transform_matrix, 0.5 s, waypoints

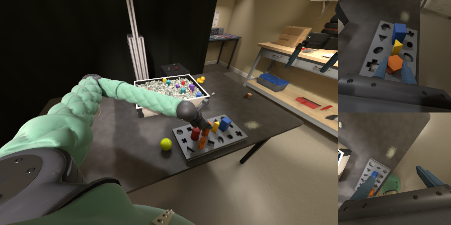R 834 -304 399, 0 0 -100, 0 -100 0, 110. L 596 11 122, 50 -51 -70, -71 -71 1, 34. Base. Head 24 42. Camera 139 34 588, 67 30 -68, 41 -91 0
right matrix: 1.000 0.000 -0.002 0.834 0.000 -1.000 0.000 -0.304 -0.002 0.000 -1.000 0.399; gripper: 0.110
left matrix: 0.499 -0.706 0.503 0.596 -0.492 -0.708 -0.506 0.011 0.714 0.006 -0.701 0.122; gripper: 0.034
base: 0.000 0.000 0.000
head: 0.423 0.736

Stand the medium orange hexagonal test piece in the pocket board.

right matrix: 1.000 0.000 -0.001 0.834 0.000 -1.000 -0.001 -0.304 -0.001 0.001 -1.000 0.399
left matrix: 0.508 -0.696 0.508 0.596 -0.489 -0.718 -0.495 0.011 0.709 0.003 -0.705 0.111; gripper: 0.011
base: 0.000 0.000 0.001
head: 0.409 0.726
